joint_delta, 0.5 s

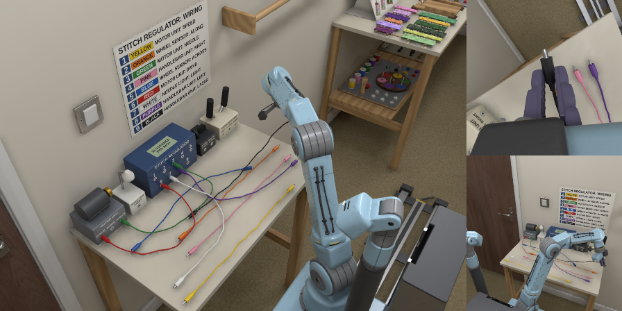R joints 23 22 -19 79 -41 86 50, 442 -372 989, -15 -38 -91, -93 37 0, 12. Torso joints 310. Base. Camera -134 749 1939, 44 -59 -67, -80 -59 -1

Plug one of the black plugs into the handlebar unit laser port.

R556444503483510509317488 B500500500
